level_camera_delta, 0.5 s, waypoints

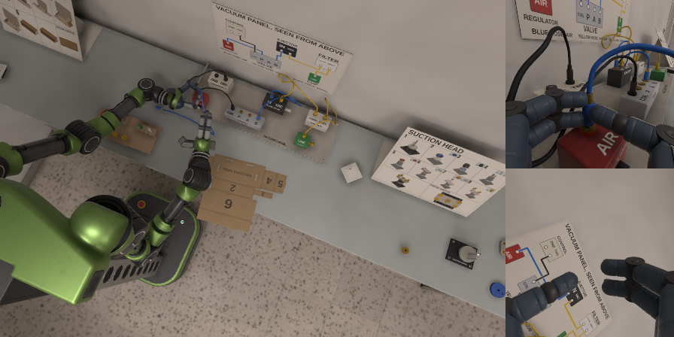R -154 1114 460, 18 -51 84, 9 -84 -54, 22, tips 0 -20 129, 12 19 130, -12 19 130. L -213 1362 651, 97 -2 26, 26 6 -96, 3, tips 0 8 125, 12 -11 130, -12 -12 130. Base. Camera 1438, 0 97 23, 100 0 0

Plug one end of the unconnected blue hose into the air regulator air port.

R500500500500500500499t500500500i500500500m500500500 L498511499500500500497t500486490i500514491m500515491 B500500500
